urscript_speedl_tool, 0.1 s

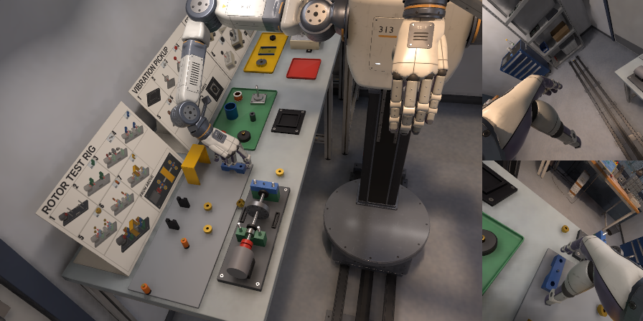R -174 900 843, 0 100 1, 94 0 -34, 92, tips 15 -8 124, 23 97 127, 6 101 125, -10 40 66, -21 39 59. L 200 462 524, 0 100 0, 30 0 95, 96, tips 15 12 123, 21 -106 124, 4 -106 125, -13 -107 122, -28 -104 102. Base. Camera 948, -12 73 68, 99 16 0

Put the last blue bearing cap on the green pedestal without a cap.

speedl(in_tool([0.004, -0.002, 0.038, 0.00, 0.00, 0.00]), a=5) # right
rq_move(10) # right
set_thumb([0.000, 0.000, 0.000]) # right
set_index([0.000, 0.000, 0.000]) # right
set_middle([0.000, 0.000, 0.000]) # right
set_ring([0.000, 0.000, 0.000]) # right
set_little([0.000, 0.000, 0.000]) # right
speedl(in_tool([0.000, 0.000, 0.000, 0.00, 0.00, 0.00]), a=5) # left
rq_move(0) # left
set_thumb([0.000, 0.000, 0.000]) # left
set_index([0.000, 0.000, 0.000]) # left
set_middle([0.000, 0.000, 0.000]) # left
set_ring([0.000, 0.000, 0.000]) # left
set_little([0.000, 0.000, 0.000]) # left
set_base([0.000, 0.000, 0.00])
